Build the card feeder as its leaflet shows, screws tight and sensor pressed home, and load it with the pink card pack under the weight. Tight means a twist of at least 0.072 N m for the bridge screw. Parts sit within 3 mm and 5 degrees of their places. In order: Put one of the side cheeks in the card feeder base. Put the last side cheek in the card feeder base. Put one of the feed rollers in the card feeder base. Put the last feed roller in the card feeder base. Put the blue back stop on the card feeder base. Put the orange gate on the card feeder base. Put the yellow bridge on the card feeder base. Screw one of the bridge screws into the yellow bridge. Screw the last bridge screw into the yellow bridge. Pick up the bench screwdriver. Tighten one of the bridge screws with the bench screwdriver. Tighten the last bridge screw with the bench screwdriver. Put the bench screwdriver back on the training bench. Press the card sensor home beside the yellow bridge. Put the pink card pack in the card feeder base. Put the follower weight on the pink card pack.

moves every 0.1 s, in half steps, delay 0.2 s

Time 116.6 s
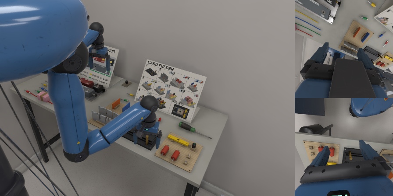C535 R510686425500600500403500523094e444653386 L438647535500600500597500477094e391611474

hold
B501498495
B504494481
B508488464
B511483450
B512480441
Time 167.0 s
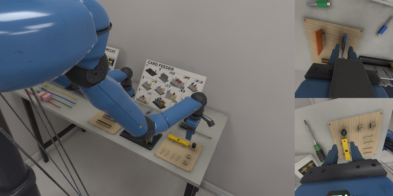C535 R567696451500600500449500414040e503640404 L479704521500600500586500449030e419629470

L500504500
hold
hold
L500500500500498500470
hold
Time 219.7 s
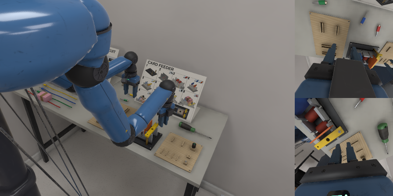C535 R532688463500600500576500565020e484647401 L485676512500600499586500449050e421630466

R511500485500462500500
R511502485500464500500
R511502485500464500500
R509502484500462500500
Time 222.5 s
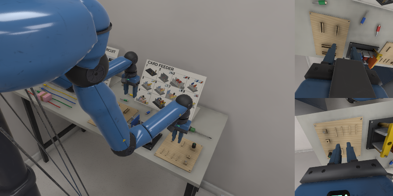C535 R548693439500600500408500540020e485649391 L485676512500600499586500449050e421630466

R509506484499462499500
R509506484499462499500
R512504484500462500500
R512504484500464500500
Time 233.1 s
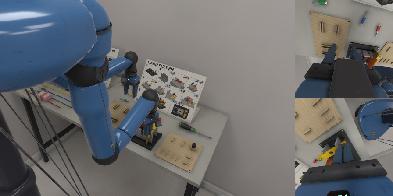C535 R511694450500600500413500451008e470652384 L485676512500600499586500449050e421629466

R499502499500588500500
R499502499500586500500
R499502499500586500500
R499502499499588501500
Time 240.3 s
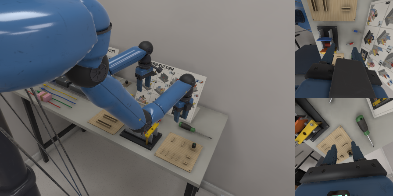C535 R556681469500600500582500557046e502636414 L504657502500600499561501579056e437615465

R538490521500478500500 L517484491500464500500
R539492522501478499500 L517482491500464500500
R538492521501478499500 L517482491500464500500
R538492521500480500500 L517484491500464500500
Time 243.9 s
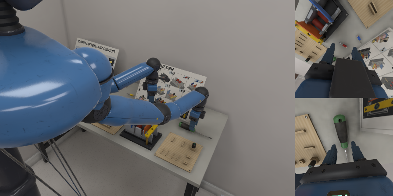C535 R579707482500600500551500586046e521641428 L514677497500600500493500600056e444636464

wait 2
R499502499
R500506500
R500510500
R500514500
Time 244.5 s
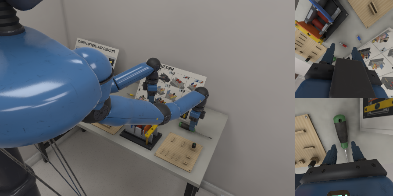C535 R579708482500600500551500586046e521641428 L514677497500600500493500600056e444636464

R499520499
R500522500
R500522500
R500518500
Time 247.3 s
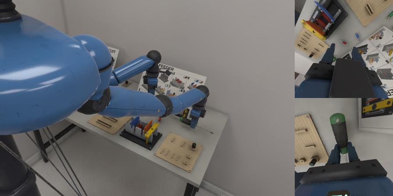C535 R579703482500600500551500586027e522629429 L514665497500600500493500600056e444625465

R500464500e500464500 L499464499e497466500
R500464500e499464499 L499466499e497466500
R500464500e499466499 L499466499e497466500
R499464499e499466499 L500466500e497466500
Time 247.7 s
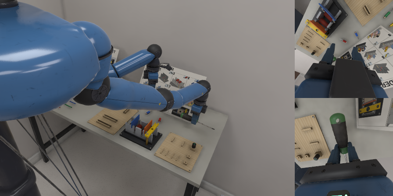C535 R579695482500600500551500586027e522621429 L514657497500600500493500600056e444617465

R499466499e499464499 L500466500e497466500
R500464500e499464499 L500462500e497464500
R500464500e500464500 L499466499e497466500
R500462500e499464499 L499464499e497466500
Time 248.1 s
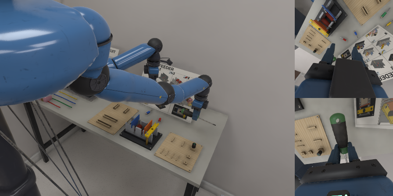C535 R579688482500600500551500586027e522614429 L514650497500600500493500600056e444609465

R500462500e499466499 L499462499e497466500
R499464499e499466499 L500464500e500466500
R499466499e499464499 L500466500e497466500
R500472500e500460500 L500472500e497466500
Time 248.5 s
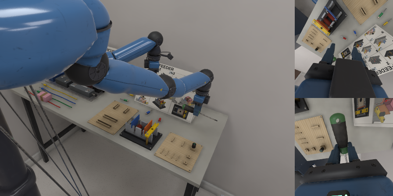C535 R579680482500600500551500586027e522606429 L514642497500600500493500600056e444602465

R500482500e503462503 L500482500e496474499
Re501480501 Le496486499
hold
hold
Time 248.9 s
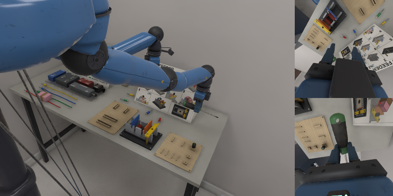C535 R579676482500600500551500586027e522599429 L514638497500600500493500600056e444596464

hold
hold
R494496500503500500500
R490496502506502503500
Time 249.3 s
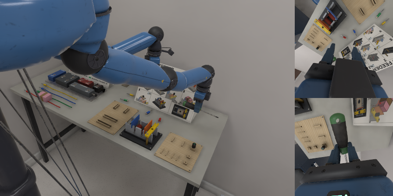C535 R579676482500600500551500586027e522599429 L515638498500600500493500600056e444596464

R485496505509506505500
R479496505512508508500 L499498499
R469496507518510510500
R461494510520512513500
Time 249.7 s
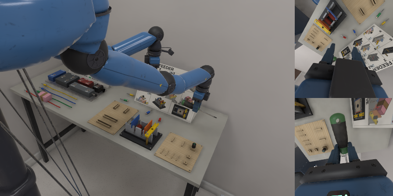C535 R576675483496600506554497584027e520605426 L514638497500600500493500600056e444596464

R455492511522514514500
R453492514525514517500
R450494514528514517500
R451492512526516516500
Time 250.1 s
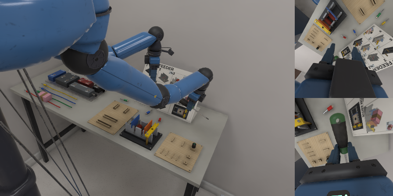C535 R567674485487596524563489577027e514616419 L514638497500600500493500600056e444596464

R453492514525516517500
R453490514526516519500
R453490514528516517500
R453490514526514516500
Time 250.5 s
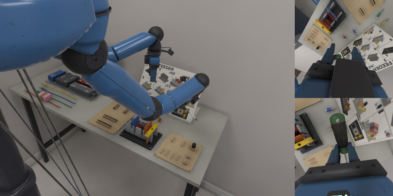C535 R556672488480587544574484566027e507625411 L514638497500600500493500600056e444596464

R453490514526514516500
R454492512526516516500
R454490512526516516500
R454488512528514517500
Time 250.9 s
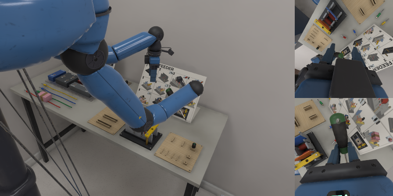C535 R546671491477574563583481553027e498633403 L514638497500600500493500600056e444596464

R454488512528514517500
R457488512526516516500
R457488512526516516500
R455488511526514516500
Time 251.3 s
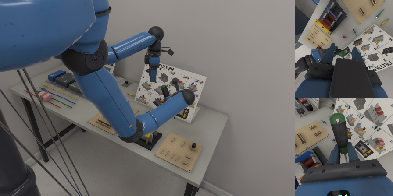C535 R536668494477557579591483539027e489638396 L514638497500600500493500600056e444596464

R457488509526514516500
R457486509528516517500
R457488509528516517500
R457490509526514516500
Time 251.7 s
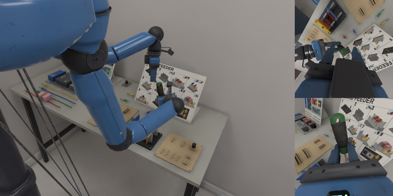C535 R526666497481537591596488525027e479642389 L514638497500600500493500600056e444596464

R461490508525514514500
R464490507522514514500
R471490506519510512500
R478492504515508508500
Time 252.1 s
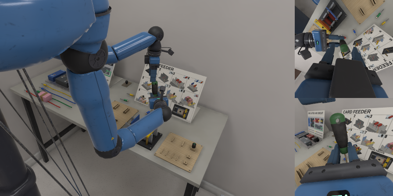C535 R518664499489517598599496512027e471643383 L514638497500600500493500600056e444596464

R485496502509506505500
R492498500504502504500
hold
hold
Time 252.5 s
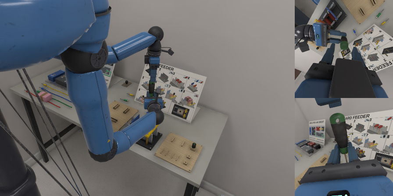C535 R514663499492510599600500508027e469644380 L514638497500600500493500600056e444596464

R500498500
hold
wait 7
L500502500
L500506500
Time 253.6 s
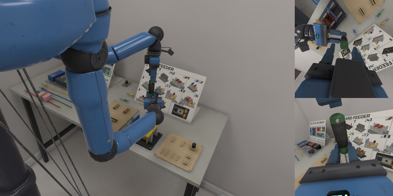C535 R514663500492509599600500508027e469644381 L514638497500600500493500600056e444596464

L497512500
L497518500
L499522499
L499526499
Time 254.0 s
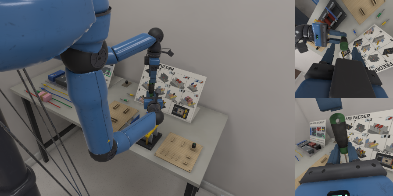C535 R514663500492510599600500508027e469644381 L514640498500600500493500600056e444597464

L499530499
L500530500
L500530497
L500528497
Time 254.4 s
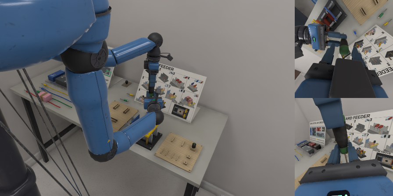C535 R514663500492510599600500508027e469644381 L514647497500600500493500600056e443599464

L499528499499500501500
L500526500
L499524499
L499520499
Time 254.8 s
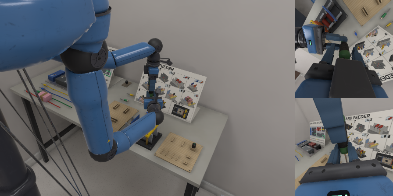C535 R514663500492510599600500508027e469644381 L514653497499600499493501600056e443599464

L499514499
L500506500
L500502500
L500500500
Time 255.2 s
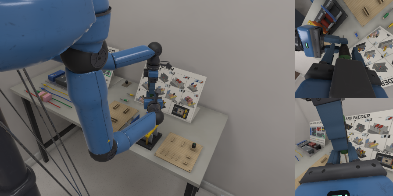C535 R514663500492510599600500508027e469644381 L514657497499600499493501600056e442600464

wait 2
L499500499500500500460
L499500499500500500460
L500498500500500500460
L500498500500500500460
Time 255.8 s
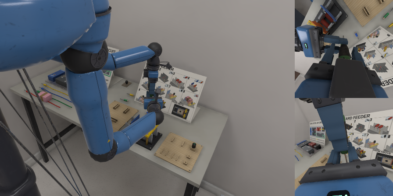C535 R514663500492510599600500508027e469644381 L514657497499600499493501600053e442600464

L500498500500500500461
hold
R499500501500500500500
hold
hold
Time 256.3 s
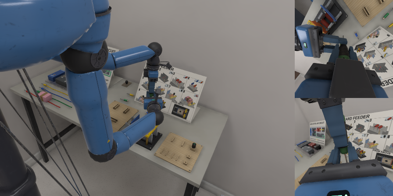C535 R514662499492509599600500508027e468644380 L514657497499600499492501600031e443599464

hold
hold
R499500501499500499523
hold
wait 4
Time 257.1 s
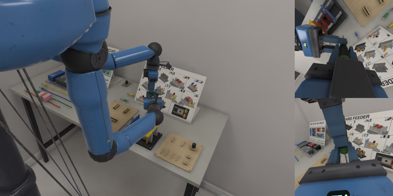C535 R514663499493509599600500507038e469644380 L514657497499600499493501600031e442600464

hold
hold
R500498494
R501498487
R502498477
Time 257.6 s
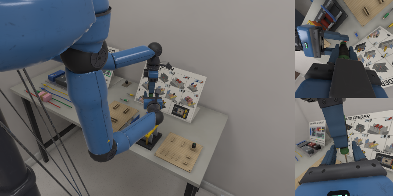C535 R514662499493509599600500508050e468644380 L514657497499600499493501600031e443599464

R501498469
R502496459
R502496453
R503494452
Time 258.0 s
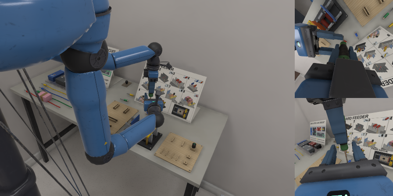C535 R515662493492509599600500508050e465644376 L514657497499600499493501600031e443599464

R503494452
R504494457
R504494466
R502496477
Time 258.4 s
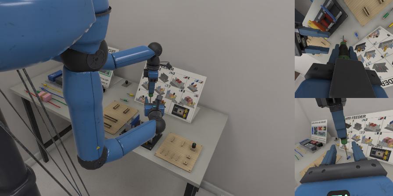C535 R515661482493509599600500507050e460644372 L514657497499600499493501600031e443599464

R502498486
hold
R500500497
R499500499
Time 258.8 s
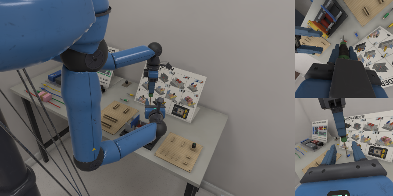C535 R516661478492509599600500508050e459644371 L514657497499600499493501600031e443599464

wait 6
R500502494 L501498493
R501506484 L506498484
R501512472 L513498471500504500500
R502518459 L518494459501506499500
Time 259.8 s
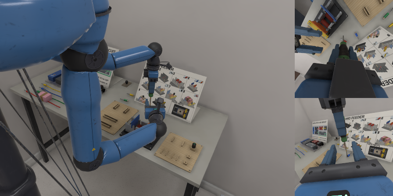C535 R516661478492509599600500508050e458643370 L514657496499600499493501600031e443600463

R503524446 L524494446501506499500
R503528438 L529496438500506500500
R502530435 L531496433500508500500
R501528439 L525494434500508497500
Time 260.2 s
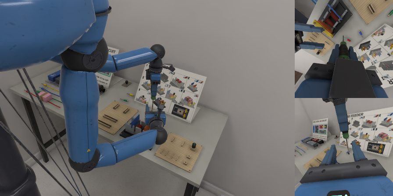C535 R516666468493509599600500507050e453643369 L519656486500600500497500600031e445599457

R501518463 L514496437500508497500
R499506489 L502498445500508500500
R500500500 L497498468
L497500489
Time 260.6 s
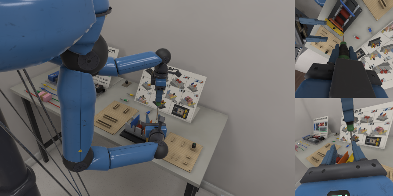C535 R517671457493509599600500507050e450643370 L523655472501600500503500600031e446601450

hold
hold
hold
hold
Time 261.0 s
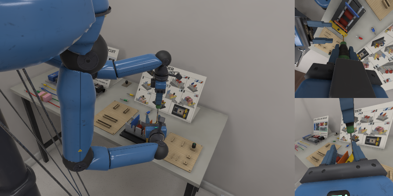C535 R517671457493509599600500508050e450643370 L523656469500600500504500600031e446602450

L501496499
hold
L500498500
hold
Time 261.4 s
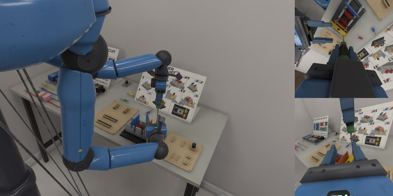C535 R517671457493509599600500508050e450643370 L523655469500600500504500600031e446602450

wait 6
R501502496500498500500 L498500496
R502506489500496500500 L494500492500502500500
R506514481500494500500 L489500485
R510522474500490500500 L485500478500504500500
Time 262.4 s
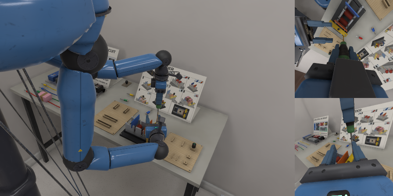C535 R517671457491509599600500509050e451643370 L523655469500600500504500600031e446603449

R513528468500486500500 L480502471500504500500
R514532464500484500500 L479502467500504500500
R511538464500484500500 L476502464500506500500
R504544469500486500500 L476502464
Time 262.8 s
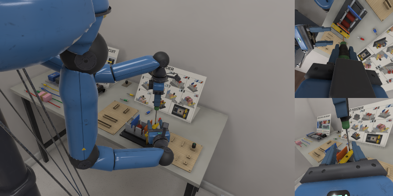C535 R519676450483509598599500517050e458644374 L519656464501600500507500600031e442609446

R499548475499490501500 L476502464499504501500
R495548479499492501500 L474502466499506501500
R494544483499492499500 L477502471
R496538486499494499500 L482502475500504500500
